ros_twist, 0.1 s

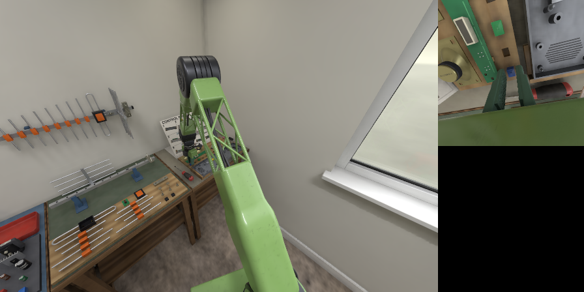R 837 138 10, 0 0 -100, -87 -49 0, 20. Base. Camera 25 170 701, 79 -23 -56, -28 -96 0

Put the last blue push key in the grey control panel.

twist: {linear: {x: -0.001, y: -0.004, z: -0.027}, angular: {x: 0.00, y: 0.00, z: 0.00}}
gripper: {position: 0.020}
cmd_vel: {linear: {x: 0.000, y: 0.000}, angular: {z: 0.00}}
